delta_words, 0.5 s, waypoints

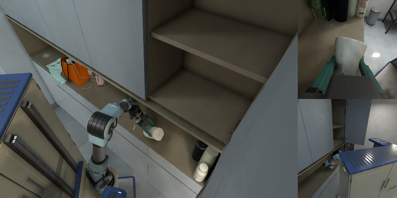R 22 1034 636, 63 65 -43, -56 0 -83, 54. Camera 1113, 0 75 67, 100 0 0

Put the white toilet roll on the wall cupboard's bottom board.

R right 7 down 10 near 5 tipaway 0 close 2
